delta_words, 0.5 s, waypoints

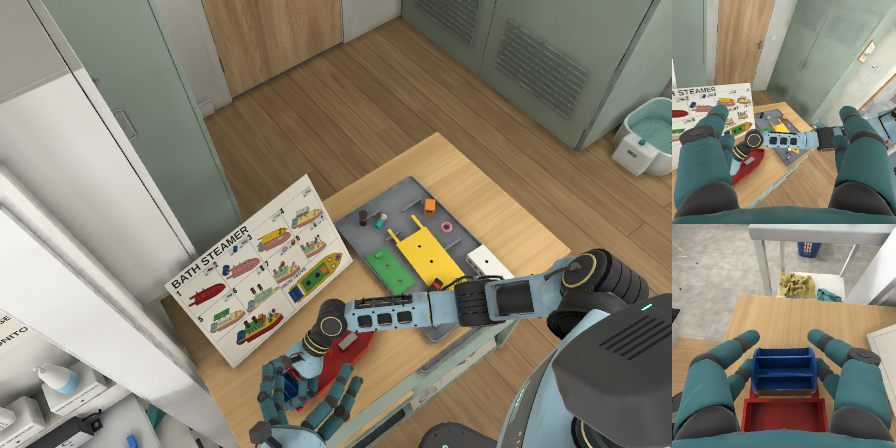R -186 1163 283, -54 66 -52, -68 2 73, 49, tips 19 -33 131, 19 33 131, -19 39 131, -19 -39 131. L -82 748 199, 20 18 96, 92 -38 -12, 112, tips 19 66 131, 19 -66 131, -19 -66 131, -19 66 131. Base. Camera 1241, -5 85 53, 100 6 0

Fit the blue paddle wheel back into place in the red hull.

R down 18 open 1t500500500i500500500m500455485r500545485 L right 0 tipaway 0 B500500500
